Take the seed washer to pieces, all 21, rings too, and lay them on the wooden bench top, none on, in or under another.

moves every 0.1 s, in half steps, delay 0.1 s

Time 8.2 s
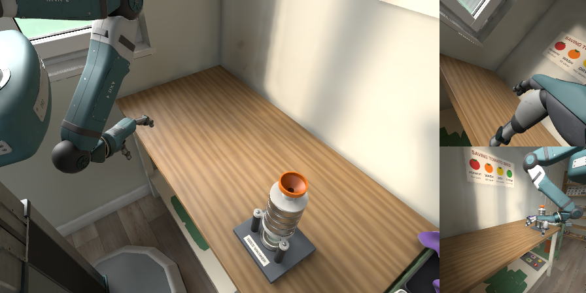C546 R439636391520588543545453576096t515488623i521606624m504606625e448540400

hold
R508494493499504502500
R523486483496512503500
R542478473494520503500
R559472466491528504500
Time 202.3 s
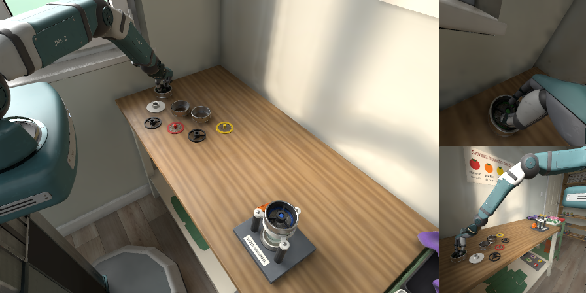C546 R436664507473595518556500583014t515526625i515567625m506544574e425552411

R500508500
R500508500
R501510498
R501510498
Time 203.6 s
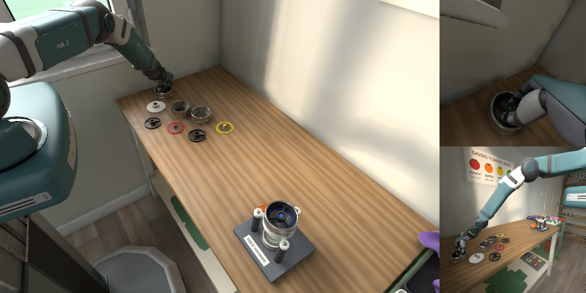C546 R436667506473595518556500583009t515530625i515564626m506544574e425556410

Rt500509497i501491497m500500497
hold
Rt501508498i501492498m500500497
Rm500500497
Rm500500497
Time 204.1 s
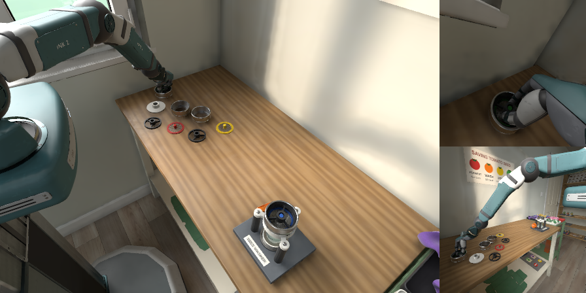C546 R436667506473595518556500583008t515531624i515564625m506544570e425556410

hold
R500498500m500500497
R502494501
R502492501
R501492498m500500497
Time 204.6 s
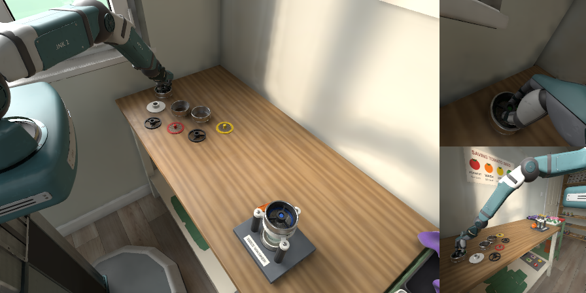C546 R436667507473595518556500583008t515531624i515564625m507544566e425556410

R499494497
R501492498
R500492500m500501499
R500492500
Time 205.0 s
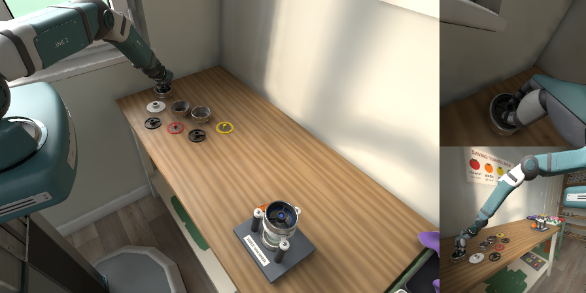C546 R436665506473595518556500583008t515531624i515564625m507544564e425554410

R500494500
R500496500
hold
hold
R500490500
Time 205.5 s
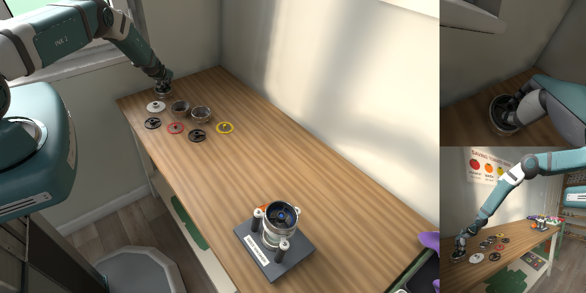C546 R436664506473595518556500583008t515531624i515564625m507545563e425553410

R501480498
R504470497
R510466494500502500500
R528472490500506500500
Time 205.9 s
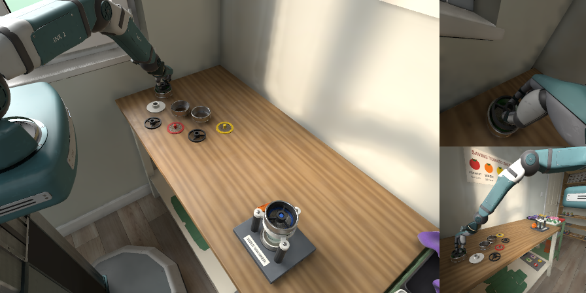C546 R437660506473595519557500582008t515531624i515564625m507545563e425549411

R547484485500508500500
R558494481498510499500
R559498480500510500500
R561500481500510500500
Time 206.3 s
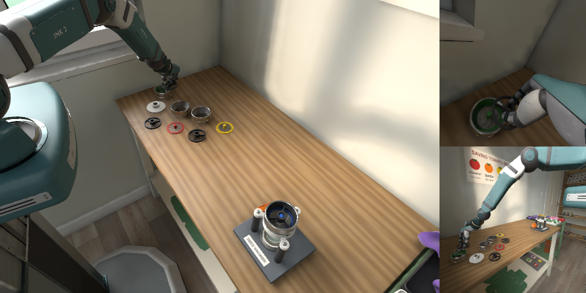C546 R446657503474595520561500579008t515531624i515564625m507545563e429544410

R561502481500510500500
R561502483498510499500
R560502482500510500500
R560502482500510500500
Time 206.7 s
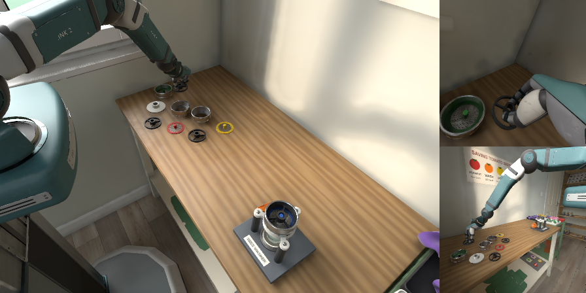C546 R459657499476595522567500575008t515531624i515564625m507545563e435544408

R562502479500510500500
R562502479500510500500
R562500479500510500500
R561500481500510500500
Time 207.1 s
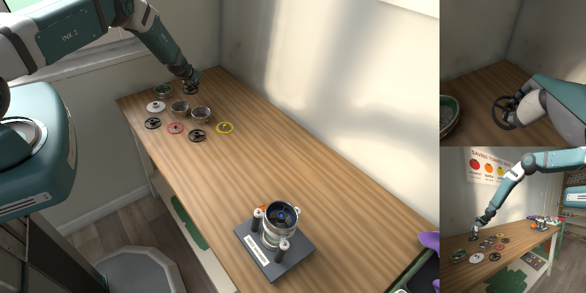C546 R471658495477594524572500569008t515531624i515564625m507545563e441544406

R561500481500510500500
R562500479500510500500
R559502480500510500500
R548516483500508500500
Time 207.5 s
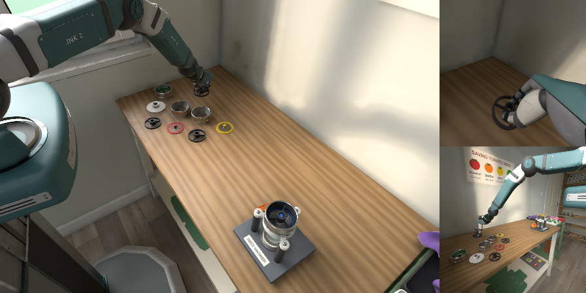C546 R483658491479594525577500564008t515531624i515564625m507545563e446545403

R534532487501506498500
R523542492
R511542497
R501534498
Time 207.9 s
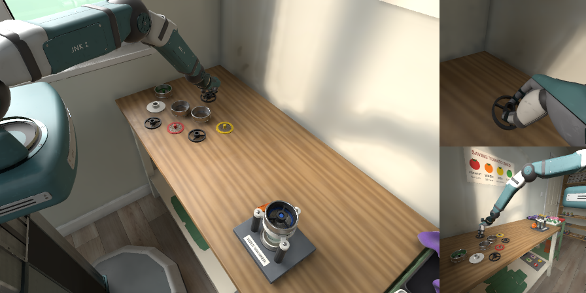C546 R489664489480594526579500561008t515531624i515564625m507545563e450551402

R498522499
R500512500
hold
hold
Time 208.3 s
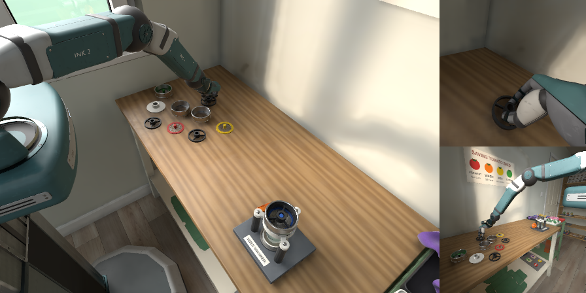C546 R489669489480594526579500561008t515531624i515564625m507545563e450557401

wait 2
R500502500
R500504500
R500506500
R501506498
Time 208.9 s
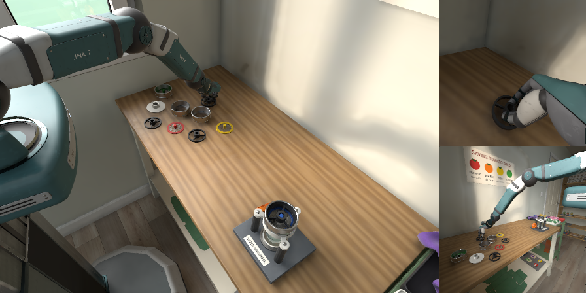C546 R490669489480594526579499561008t515531624i515564625m507545563e450558401

R501506498
R500504500
R500506500
R500506500
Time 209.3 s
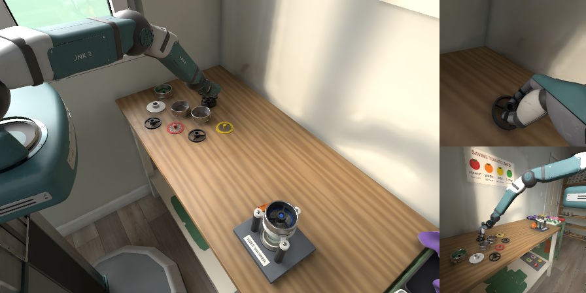C546 R490671489480594526579499561008t515531624i515564625m507545563e450559401

R500506500
R500506500
R500500500
hold
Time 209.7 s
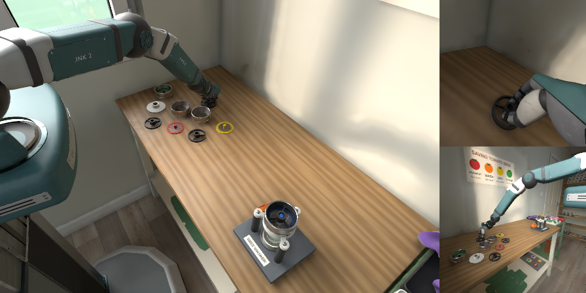C546 R490671489480594526579499561008t515531624i515563625m507545563e450560401

R500500500
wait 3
Rt501507498i501493498
Rt500503499i500497499
Rt500499500i500501500
Rt500497500i500503500
Rt500497500i500503500
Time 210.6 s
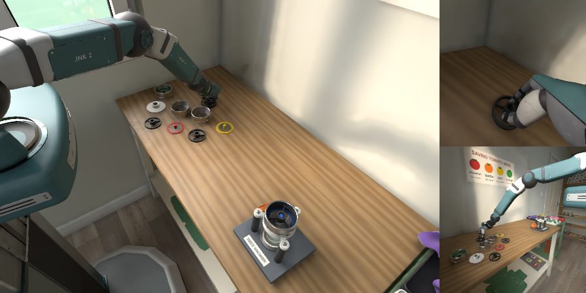C546 R490671489480594526579499561010t515530624i515565625m507545563e450560401

hold
Rt500498500m500499504
Rm500500506
Rm500500506
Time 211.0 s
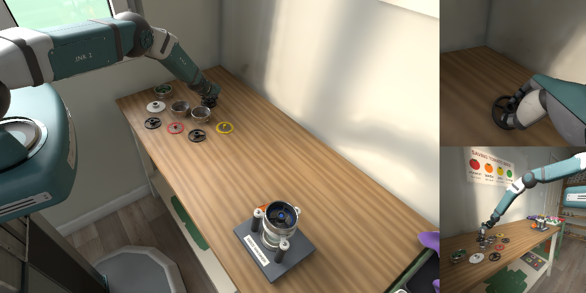C546 R490671489480594526579499561014t515527624i515567625m507544565e450560401

Rt500499500m500500504
hold
Rt500502500i500498500m500499505
R500492500t500503500i500497500m500500504
R498482499t500501500i500499500
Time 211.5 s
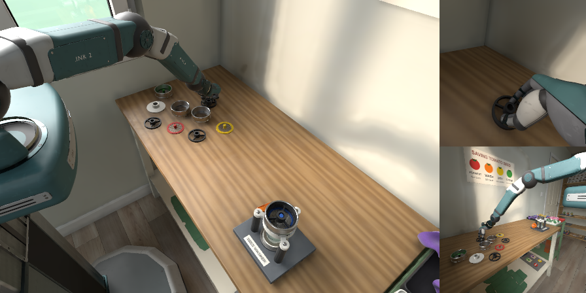C546 R490671489480594526579499561014t515526624i515567625m507544571e450560401

R500468500499500502500t500502500i500498500
R502454501t500501500i500499500
R488450505500498500500t500502499i500497499
R466454511500494500500t500500501i500499500
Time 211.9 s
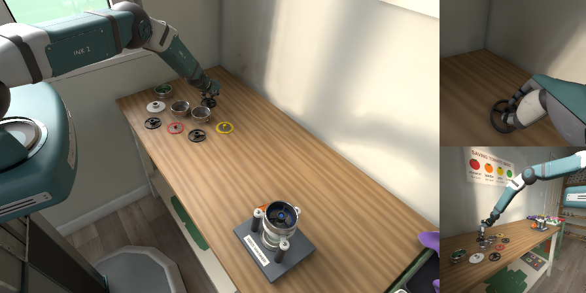C546 R490665489480594526579500561011t515529624i515565625m507544574e450553402

R447470519498490499500t500499500i500501500
R436486522497488501500i500501500
R430498524499488502500
R430500524500488500500
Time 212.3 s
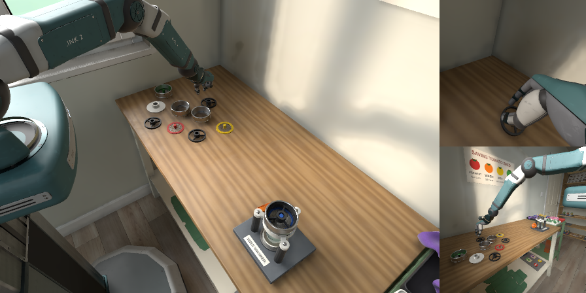C546 R480659493479595524575500566011t515529624i515565625m507544574e446546404

R428500524500488500500
R426498523500488500500
R424498522500488500500
R423500520500488500500
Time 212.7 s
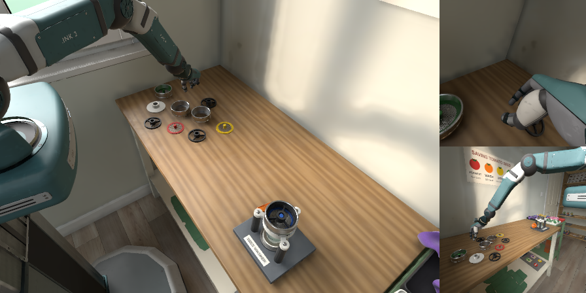C546 R466659497477595522569500572011t515528624i515565625m507544574e439545407

R423500520500488500500
R427500522500488500500
R428502524500488500500
R429502525500490500500
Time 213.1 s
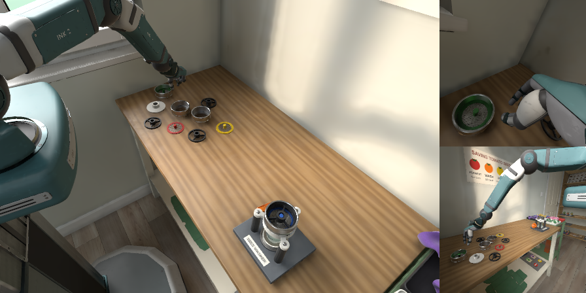C546 R451659502475595520563500578011t515528624i515565625m507544574e432545409

R438506521500490500500
R452512517502492501500
R470518509
R489520503
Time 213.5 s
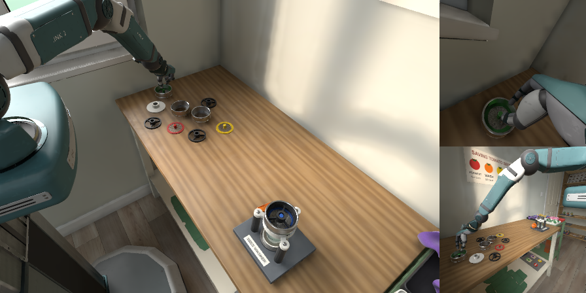C546 R438660506474595518557500582011t515528624i515565625m507544574e426549410

R498516499500500500500
hold
hold
hold
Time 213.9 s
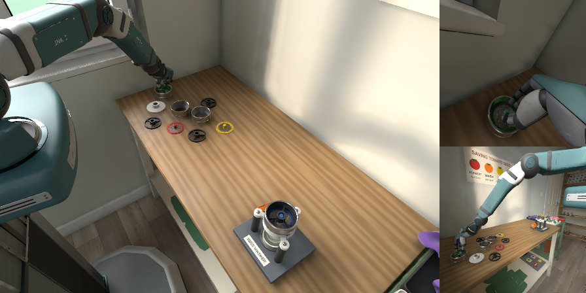C546 R437663507473595518557500582011t515528624i515565625m507544574e425552411

hold
R500504500
R498508499
R498510499
R498508499
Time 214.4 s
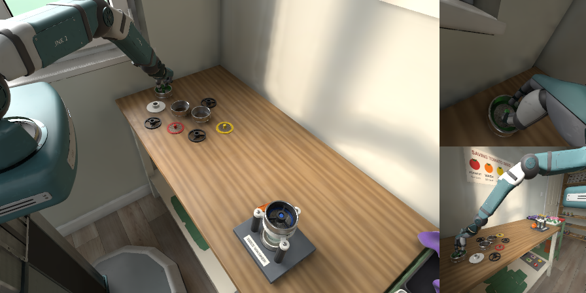C546 R436664506473595518557500582011t515528624i515565625m507544574e425553410

R500508500
R500508500
R501510498
R499510497
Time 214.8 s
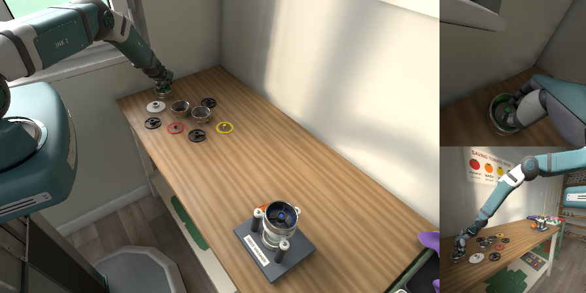C546 R436666507473595518557500582011t515528624i515565625m507544574e425555410

R498508499
R498506499
R500504500
hold
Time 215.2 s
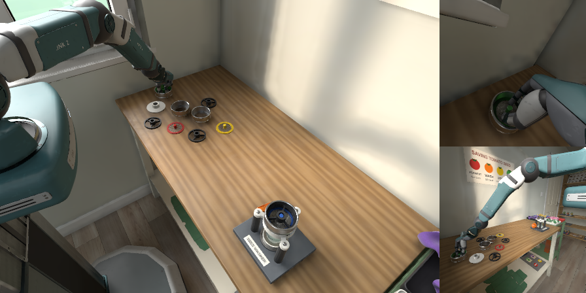C546 R436668506473595518557500583011t515528624i515565625m507544574e425556410

hold
hold
Rt500505500i500497500
hold
Ri500497500
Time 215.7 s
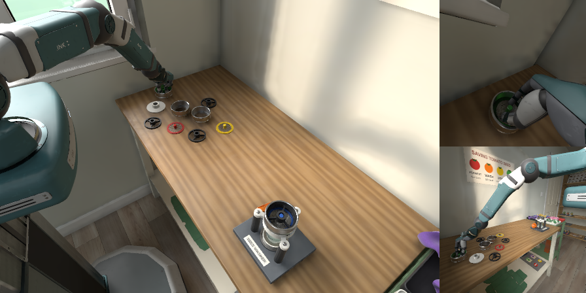C546 R436668506473595518557500582008t515531624i515563625m507544574e425557410

Rt500504500i500497500
Ri500497500
Rt500503500i500496500
Rt500504500
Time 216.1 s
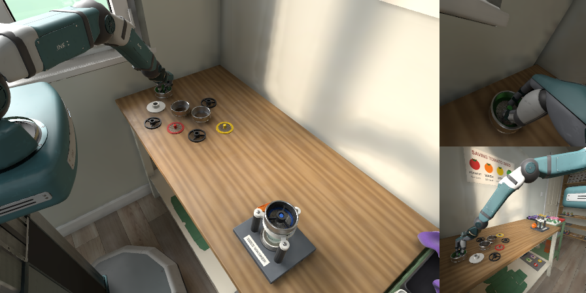C546 R436668506473595518557500582002t515535624i516560625m507544574e425557410

Rt500502499i500499499
Rt500503499i500498499m500500498
Rt500504499i501496499m500500497
Rm500500497
Rm500500497
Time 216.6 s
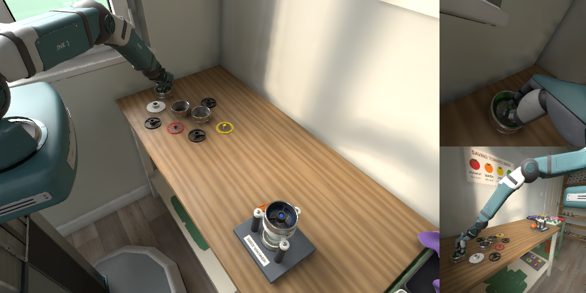C546 R436668506473595518557500582001t515536624i516559625m507544571e425557410

Rm500500497
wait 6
Ri500496499m500500499
hold
Rt500505499
Rt501505499
Ri501495499m500500499
hold
Rt501505498
hold
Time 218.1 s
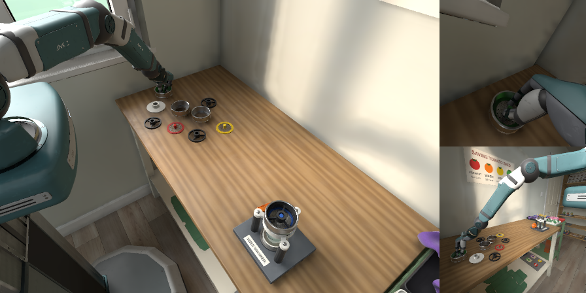C546 R436668506473595518557500582000t516536624i516559626m507544567e425556410

Rm500500499
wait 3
R500496500t501506499i501494498m500500499
R500492500
R500490500t501506498
R500490500
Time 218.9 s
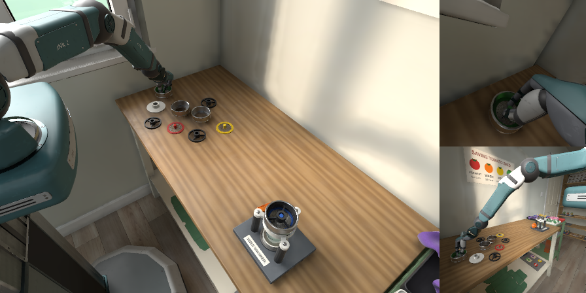C546 R436667506473595518557500582000t516536625i516558625m507544566e425556410

R500490500m500500499
R500490500
R499492497
R499494497
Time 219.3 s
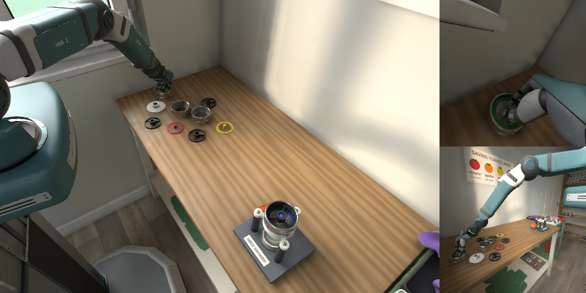C546 R436665506473595518557500582000t516536624i516558625m507544565e425554410

R500496500
hold
hold
hold
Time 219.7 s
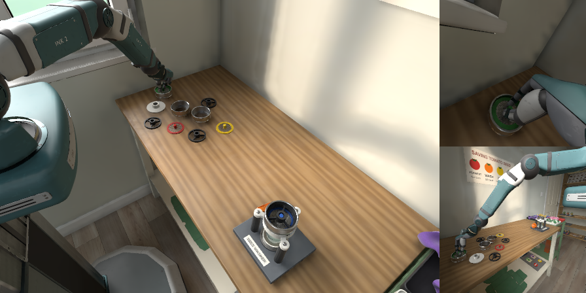C546 R436665506473595518557500582000t516536624i516558625m507544565e425553410

R500490500
R501478498
R504466497
R509462496500502500500
R529470488500506500500
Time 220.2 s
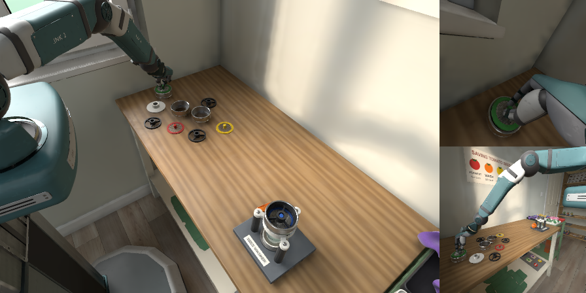C546 R436661506473595519557500582000t516536624i516558625m507544565e425549411

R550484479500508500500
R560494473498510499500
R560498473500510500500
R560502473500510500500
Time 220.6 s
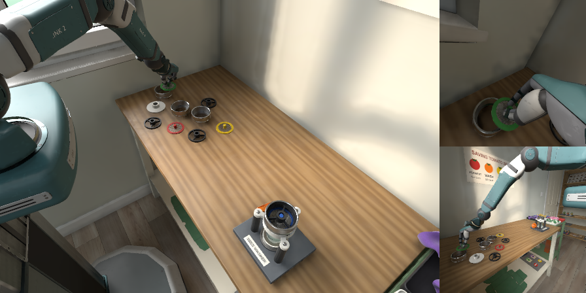C546 R445657503474595520561500579000t516536624i516558625m507544565e429543409

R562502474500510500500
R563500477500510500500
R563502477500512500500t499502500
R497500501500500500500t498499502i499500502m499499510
